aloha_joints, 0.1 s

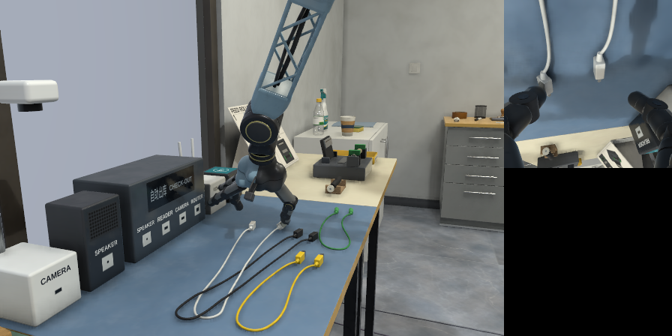R joints -3 53 -32 103 -9 17 10, 694 -369 47, 6 -50 -87, 96 -22 19, 101, tips 0 -64 176, 30 125 157, 0 61 178, -30 122 160. Torso joints 505. Camera 603 678 382, 11 -97 -21, -99 -11 -1
[-0.053, 0.926, -0.557, 1.799, -0.162, 0.298, 0.167, 0.67, 0.000, -0.064, 0.176, 0.030, 0.125, 0.157, 0.000, 0.061, 0.178, -0.030, 0.122, 0.160, 0.505]

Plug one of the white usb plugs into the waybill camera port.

[-0.051, 0.929, -0.555, 1.790, -0.161, 0.302, 0.166, 0.67, 0.000, -0.064, 0.175, 0.030, 0.125, 0.157, 0.000, 0.061, 0.178, -0.030, 0.125, 0.157, 0.505]
